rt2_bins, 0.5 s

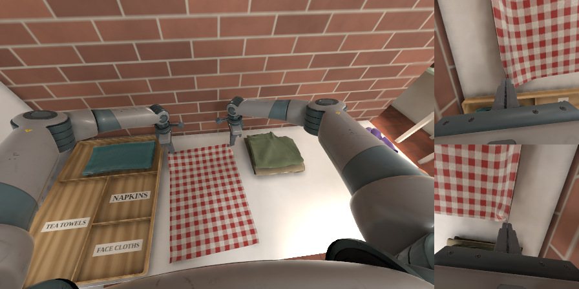R 698 -160 877, 1 0 -100, 100 5 1, 2. L 681 181 876, 0 0 -100, -100 -4 0, 2. Base. Head -7 51. Camera 135 -9 1574, 63 -7 -78, -11 -99 0

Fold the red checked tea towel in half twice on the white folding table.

0 81 125 177 129 125 130 246 79 124 176 127 124 128 252 128 128 128 128 128
